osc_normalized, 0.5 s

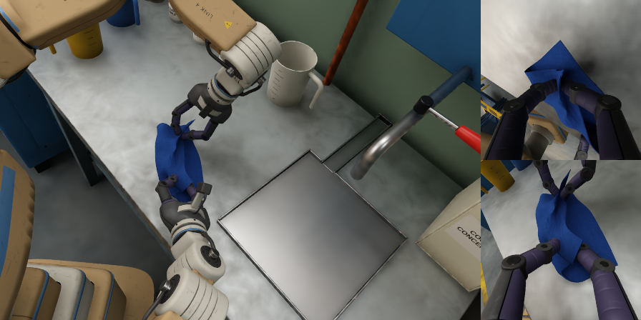R 332 259 829, -25 86 -44, 89 3 -45, 0, tips 0 -7 146, 0 7 148. L 326 381 829, -48 -7 -87, 84 -32 -44, 0, tips 0 7 146, 0 -9 147. Camera 402 -98 1490, 7 54 -84, 99 5 12

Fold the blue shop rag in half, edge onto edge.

[0.112, 0.006, 0.013, -0.047, -0.039, -0.106, 1.00, 0.000, 0.000, 0.000, 0.000, 0.000, 0.000, -0.001, -0.017, -0.002, 0.048, -0.092, 0.091, 1.00, 0.000, 0.000, 0.000, 0.000, 0.000, 0.000]
